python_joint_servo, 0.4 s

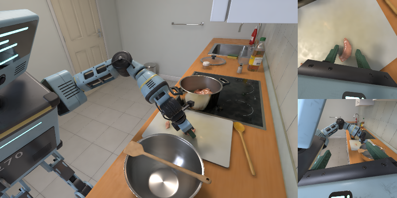R joints 90 17 -2 129 -80 87 -3, 356 -84 364, 6 99 -15, 98 -3 22, 110. L joints -32 138 36 81 -96 57 87, 650 463 25, 35 38 -85, 74 -67 0, 53. Torso joints 387. Camera 753 -82 579, -43 71 -55, 88 48 -5
right.servo_j([1.576, 0.289, -0.033, 2.254, -1.402, 1.527, -0.048])
right.gripper.move(0.110)
left.servo_j([-0.555, 2.408, 0.631, 1.411, -1.670, 0.996, 1.518])
left.gripper.move(0.053)
torso.move(0.387)

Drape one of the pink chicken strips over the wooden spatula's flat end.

right.servo_j([1.578, 0.289, -0.032, 2.254, -1.402, 1.527, -0.048])
left.servo_j([-0.563, 2.396, 0.658, 1.413, -1.685, 1.013, 1.514])
left.gripper.move(0.018)
